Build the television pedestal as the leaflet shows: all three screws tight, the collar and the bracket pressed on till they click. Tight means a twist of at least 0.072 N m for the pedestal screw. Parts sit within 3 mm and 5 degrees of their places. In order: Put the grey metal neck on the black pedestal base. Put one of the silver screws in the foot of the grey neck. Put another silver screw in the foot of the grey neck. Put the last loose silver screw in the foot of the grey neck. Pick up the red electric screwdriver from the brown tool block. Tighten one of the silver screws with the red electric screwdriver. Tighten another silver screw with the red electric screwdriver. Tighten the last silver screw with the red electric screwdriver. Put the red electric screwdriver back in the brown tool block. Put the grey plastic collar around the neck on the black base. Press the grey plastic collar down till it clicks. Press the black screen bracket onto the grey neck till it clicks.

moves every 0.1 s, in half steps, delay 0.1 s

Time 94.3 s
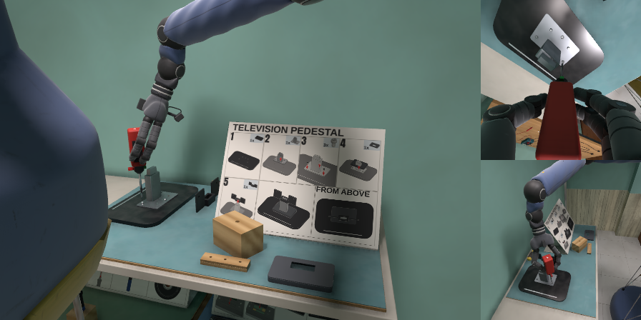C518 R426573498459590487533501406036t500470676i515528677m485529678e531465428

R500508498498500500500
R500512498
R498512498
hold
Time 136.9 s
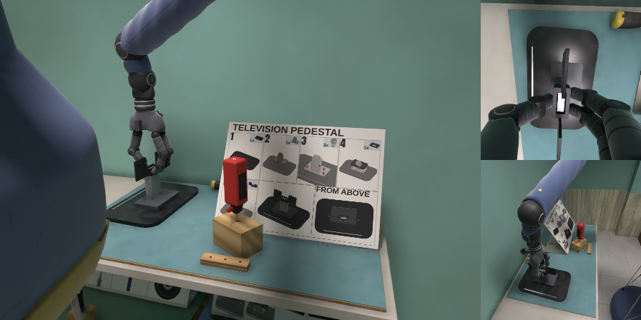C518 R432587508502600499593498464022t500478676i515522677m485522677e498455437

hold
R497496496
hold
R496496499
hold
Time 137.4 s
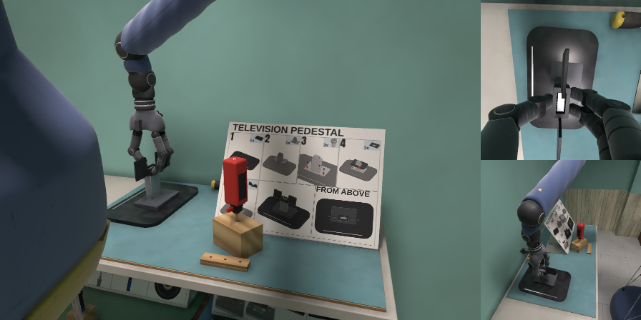C518 R432587508502600498593498464022t500478676i515522677m485522677e498455437

hold
hold
R497494496
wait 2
R495498497t500512496i500490497m500490497
R495500497t500499500i500499500m500499500
Rt500498500i500501500m500501500
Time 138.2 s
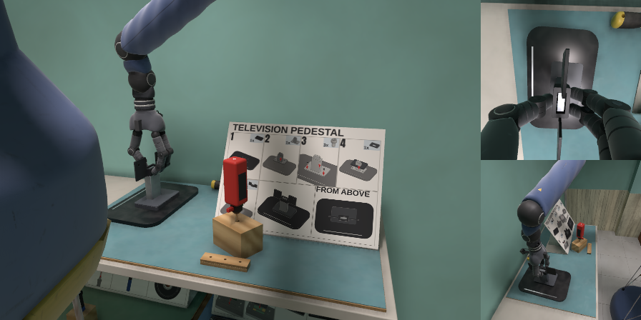C518 R431587508502600499593498464023t500477676i515523678m485523678e498455437

Rt500497500i500502500m500502500
Rt500497500i500503500m500503500
R498496498t500492500i500508500m500508500
R500474498t500485501i500518500m500518500
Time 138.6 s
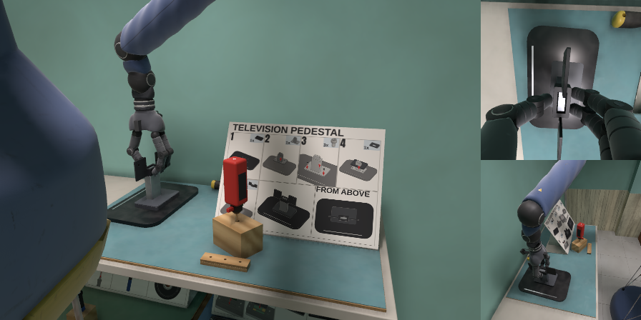C518 R431587508502600498593498465032t500472676i515527678m485526678e498455437

R502448498t500486500i500515500m500515500
R505428495i500509500m500509500
R509424491t500496500
R514430486
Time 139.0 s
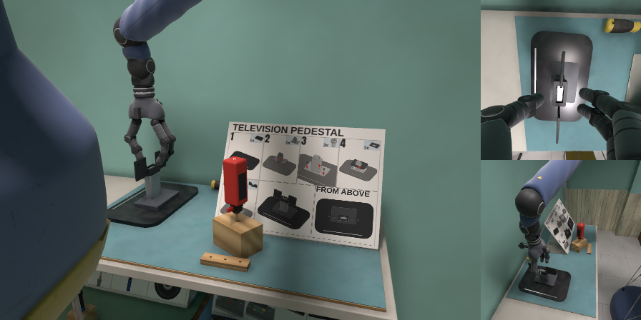C518 R432574508502600499594498465059t500459676i515541678m485540678e502446435

R519444479
R522454470
R525456466
R527454464498500500500
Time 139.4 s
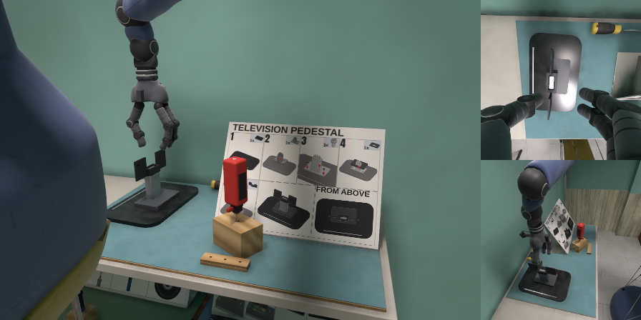C518 R438563502502600499593498465060t500458677i515541678m485540678e511438432

R529454463
R529452463
R529452461
R527454462
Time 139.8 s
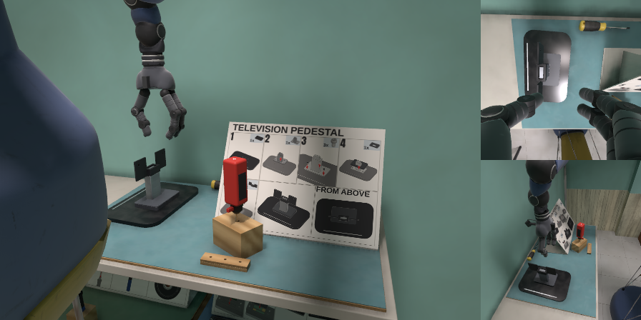C518 R445553494501600499593498464060t500458677i515541678m485540678e521431427

R525454464e532470481
R522456468e528470482
R516460475
R510476484
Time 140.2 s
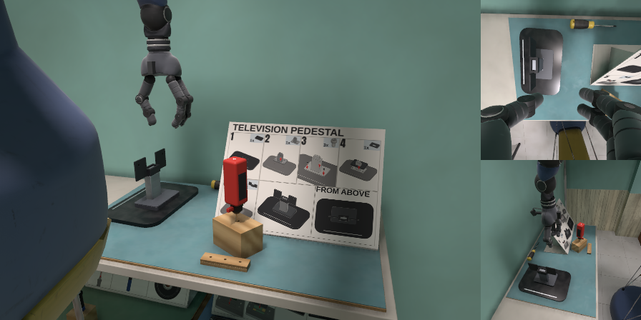C518 R450544488501600499593498464060t500458677i515541678m485540678e529424423

hold
hold
hold
hold
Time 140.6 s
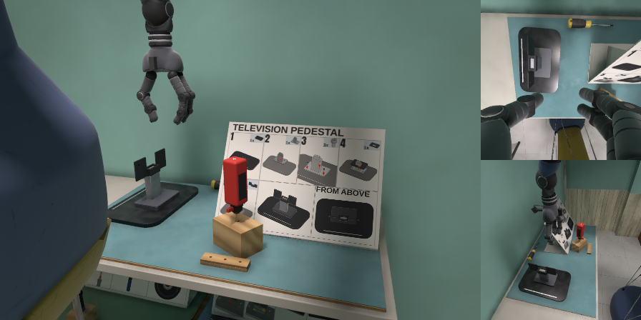C518 R450543487501600498593498464060t500458677i515541678m485540678e529424422

hold
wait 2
R496498499
hold
hold
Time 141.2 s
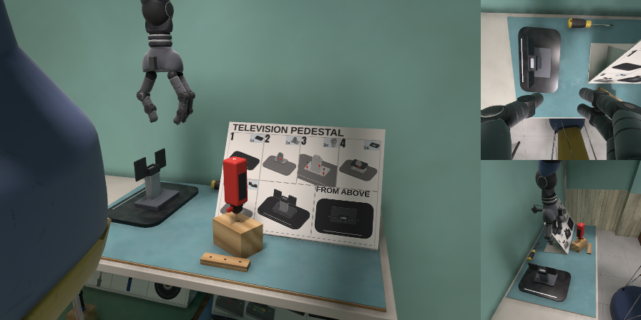C518 R450543487501600498593498464060t500458677i515541678m485540678e529424422

hold
hold
hold
hold
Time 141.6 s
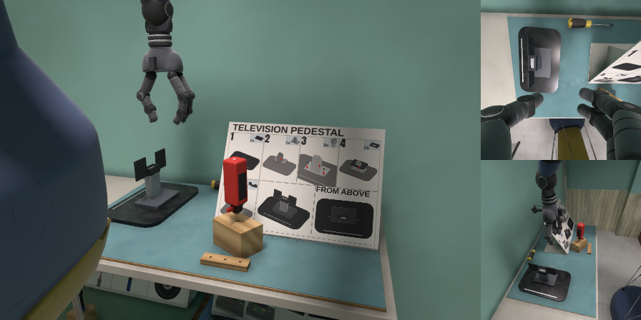C518 R450543487501600498593498464060t500458677i515541678m485540678e529424422

hold
hold
hold
hold
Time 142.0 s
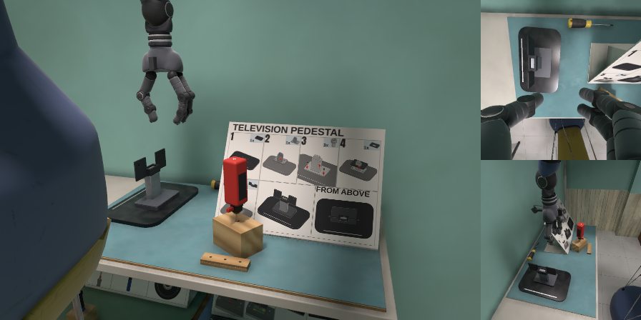C518 R450543487501600498593498464060t500458677i515541678m485540678e529424422

done
